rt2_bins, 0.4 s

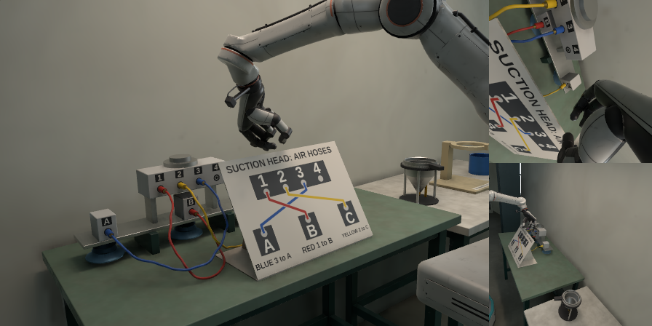R 697 124 279, -27 -67 -69, 90 7 -43, 15, tips 24 41 155, 25 93 157, 9 62 104, -14 58 90, -31 56 81. Base. Camera -296 780 490, 86 -46 -21, -48 -87 -4

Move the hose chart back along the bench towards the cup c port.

0 130 128 174 128 128 128 227 128 128 128 128 128 128 128 128 128 128 128 129 129 128 129 128 128 128
